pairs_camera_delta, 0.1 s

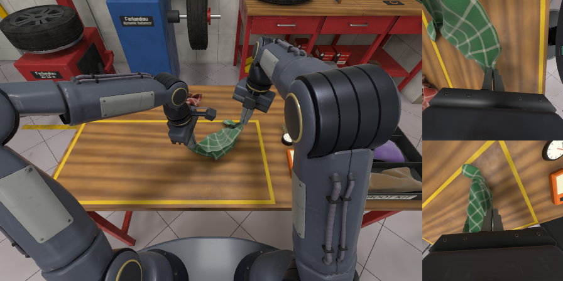R 110 -69 649, -15 65 75, 88 44 -20, 3. L -62 10 640, 16 57 81, -26 81 -52, 3. Base. Head 0 52. Camera 617, 0 -61 -79

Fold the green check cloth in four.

R: position x=-5 y=-5 z=-12 rotation rx=-1.3 ry=+3.7 rz=+7.3 grip=+1 | L: position x=-13 y=-17 z=-15 rotation rx=-0.7 ry=+1.5 rz=-0.5 grip=+2 | base forward=+0 left=+0 turn_left=+0.0 | head pan=+0.1 tilt=+0.0
